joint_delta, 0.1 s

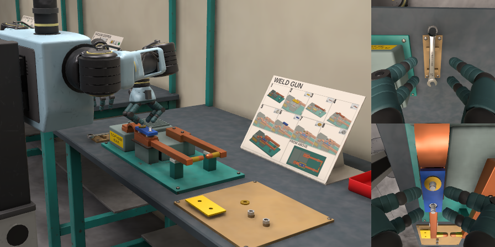R joints 90 -17 -102 57 -85 90 -100, 435 114 119, -2 -18 -98, 99 -11 0, 28, tips 19 -22 109, 19 22 109, -19 22 109, -19 -22 109. L joints 108 79 -117 101 -91 79 106, 449 425 130, 3 3 -100, 11 99 3, 49, tips 19 33 131, 19 -32 131, -19 -32 131, -19 33 131. Torso joints 765. Base. Camera -524 -1290 611, 60 75 -27, 78 -63 1

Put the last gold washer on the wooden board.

R488499491497493488500490t500505500i500495499m500495500r500505500 L500500500500500500500501t500500500i500500500m500500500r500500500
